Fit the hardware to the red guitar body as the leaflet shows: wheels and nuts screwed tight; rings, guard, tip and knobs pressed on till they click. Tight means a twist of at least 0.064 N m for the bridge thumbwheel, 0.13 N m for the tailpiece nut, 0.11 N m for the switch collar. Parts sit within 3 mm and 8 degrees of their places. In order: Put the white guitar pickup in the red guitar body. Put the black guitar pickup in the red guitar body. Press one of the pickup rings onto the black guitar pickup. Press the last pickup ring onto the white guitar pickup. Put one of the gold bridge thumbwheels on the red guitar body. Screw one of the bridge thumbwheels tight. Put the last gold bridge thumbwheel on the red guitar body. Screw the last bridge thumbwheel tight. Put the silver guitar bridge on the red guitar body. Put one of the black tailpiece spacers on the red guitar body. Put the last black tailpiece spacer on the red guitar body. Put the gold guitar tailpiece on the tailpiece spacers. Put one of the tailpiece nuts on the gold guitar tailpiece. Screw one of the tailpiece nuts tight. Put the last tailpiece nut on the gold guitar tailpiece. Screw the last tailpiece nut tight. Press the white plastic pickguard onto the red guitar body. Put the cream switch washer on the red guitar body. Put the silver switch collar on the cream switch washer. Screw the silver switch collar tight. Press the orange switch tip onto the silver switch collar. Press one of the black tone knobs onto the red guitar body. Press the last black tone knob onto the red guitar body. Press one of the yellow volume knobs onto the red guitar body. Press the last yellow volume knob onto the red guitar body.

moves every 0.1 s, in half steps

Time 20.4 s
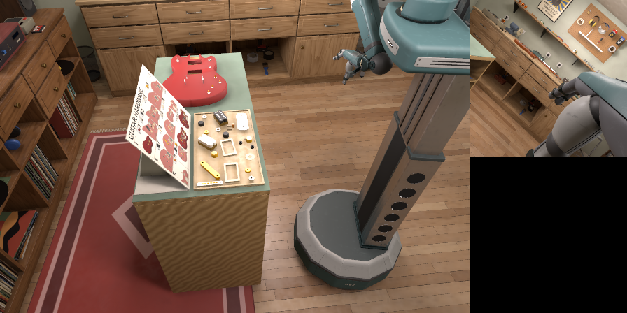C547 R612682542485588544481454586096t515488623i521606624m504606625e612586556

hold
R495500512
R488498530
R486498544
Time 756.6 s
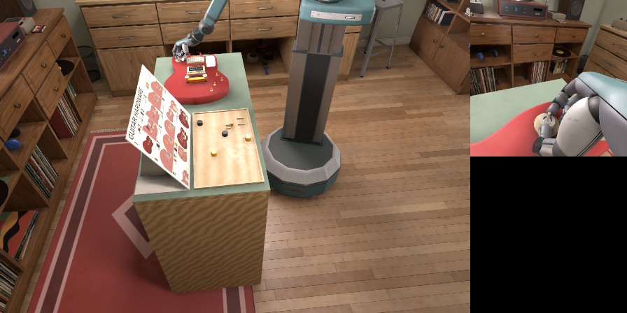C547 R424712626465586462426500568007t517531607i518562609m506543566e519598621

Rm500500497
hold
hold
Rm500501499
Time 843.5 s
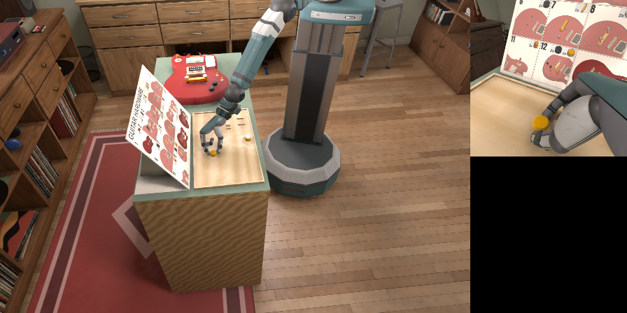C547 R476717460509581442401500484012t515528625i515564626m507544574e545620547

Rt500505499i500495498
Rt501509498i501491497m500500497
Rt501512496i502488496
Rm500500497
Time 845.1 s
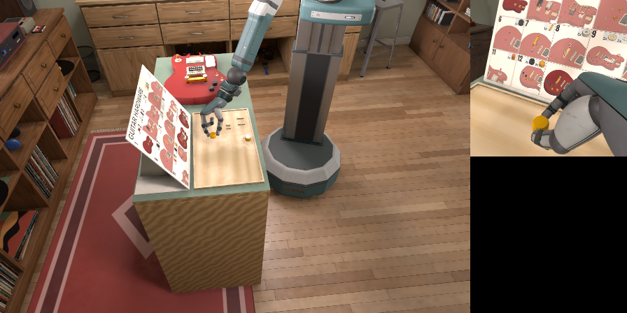C547 R476706477505581441400499490010t515529624i516563626m507544565e542598550

R503488609501512499500t501510498i501491497m500500499
R502492610501514499500t501511498i501489497
R503492612501514499500t501512497i501488496m500501498
R503492612500514500500t501514496i502487496
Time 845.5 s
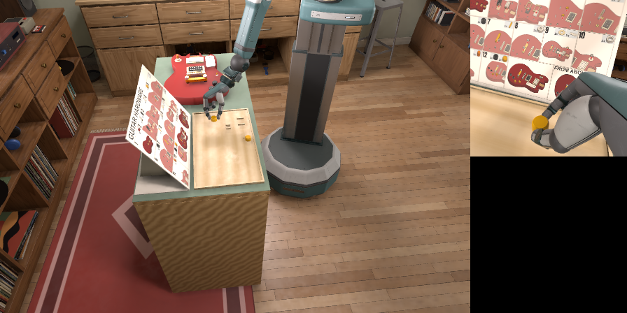C547 R477704499500581441400500500010t515529624i515563625m507545563e538586557

R503494612500516500500
R502494610501516499500t501513496
R500494612501518499500
R500492612500518500500
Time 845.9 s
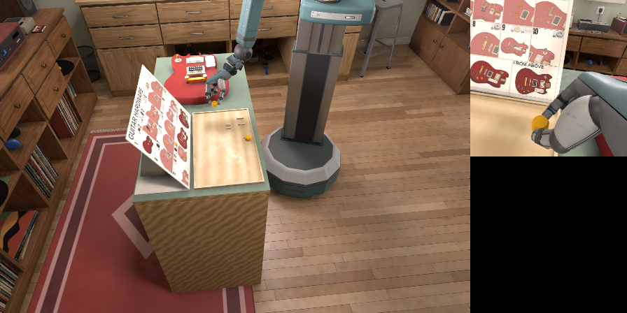C547 R477702522493581442401500512009t515530624i515563625m507545563e534579566

R502492613500518500500
R500492612500518500500
R500494612501520499500
R500492612501520499500
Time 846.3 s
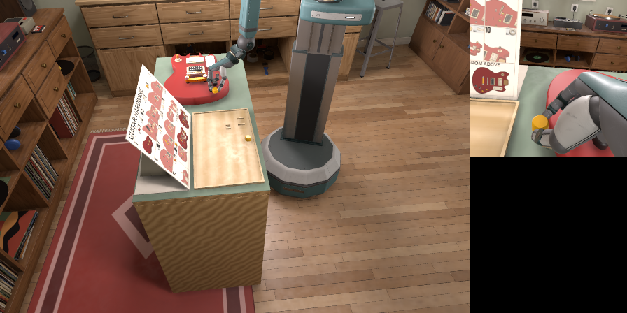C547 R477701542486581443403500524009t515530624i515563625m507545563e531574576

R500492612500522500500
R500492612500522500500
R503494612500522500500
R502494610500522500500
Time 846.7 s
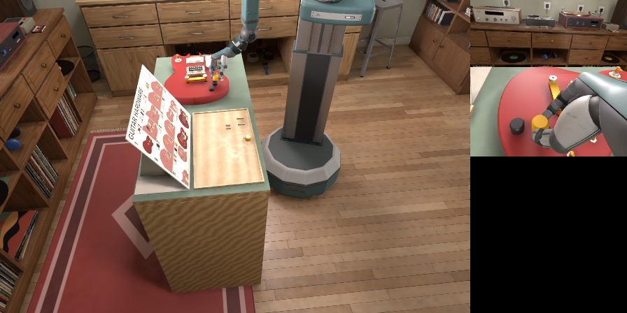C547 R477699568476581446408500540009t515530624i515563625m507545563e528571588

R501500608500522500500
R501508599500522500500
R502516575500516500500
R499522548500510500500t501511497i502488496
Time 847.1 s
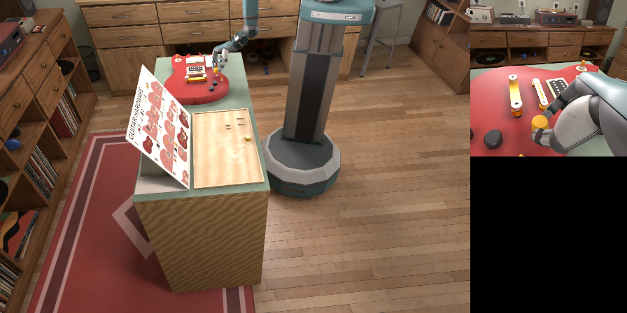C547 R477701585470581450415500552009t515530624i515563625m507545563e525572599

R500516524t500507498i501492498
Rt500505499i501494499m500500501
hold
R500500503500500500500m500499502
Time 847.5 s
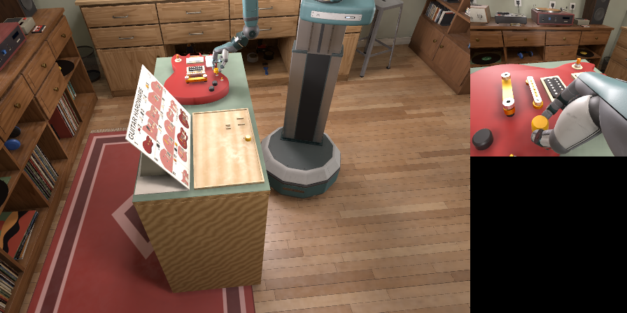C547 R477702587469581450415500553011t515528624i515563626m507545563e524574601

R499500501
hold
R500500500
R503506503500500503500
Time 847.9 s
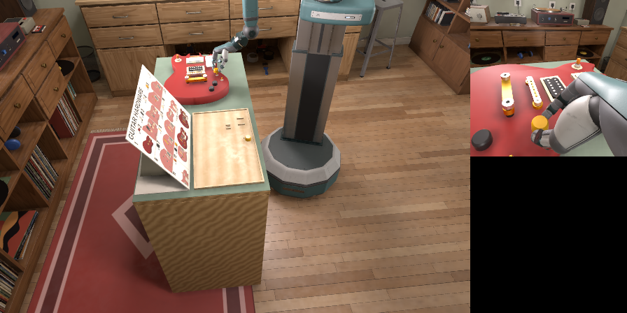C547 R477702587469581450415500553010t515528624i516563626m507544564e524574601

R503510506
R503514506500502503500
R501516501
hold
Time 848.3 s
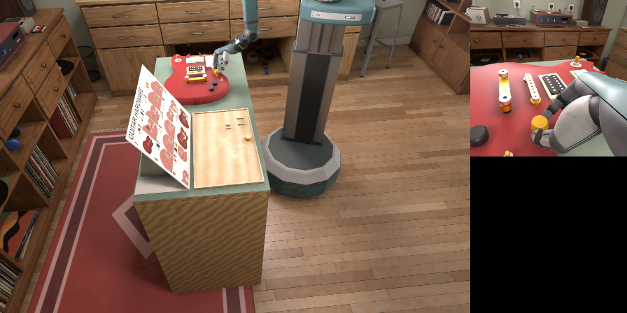C547 R478705588467580450416499554010t515529624i516562626m507544564e523577601

R500504500500500500500
Rt501508498i501493498
hold
R500502500
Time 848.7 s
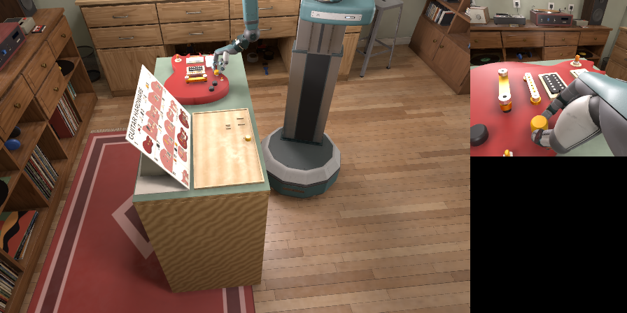C547 R477706588467580450416499554009t515529624i516562626m507544564e523578601

R501508501495504506500
R501514501491506510500
R501516501
R500514500497502503500
